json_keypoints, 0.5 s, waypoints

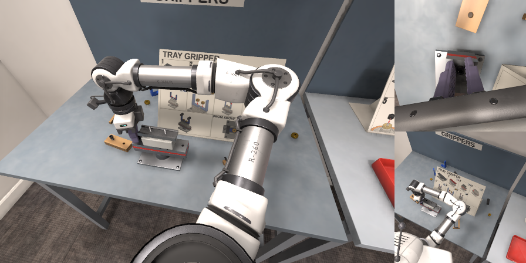R 648 171 83, 0 -1 -100, 100 9 0, 17. Base. Camera 249 -5 527, 67 -5 -74, -7 -100 0
{"arm": {"points": [648.4, 171.6, 203.4, 630.0, 169.3, 83.4, 666.6, 172.6, 83.4]}, "base": [0.0, 0.0, 0.000]}

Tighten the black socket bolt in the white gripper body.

{"arm": {"points": [646.6, 171.0, 203.5, 637.1, 167.8, 83.5, 656.4, 172.9, 83.5]}}
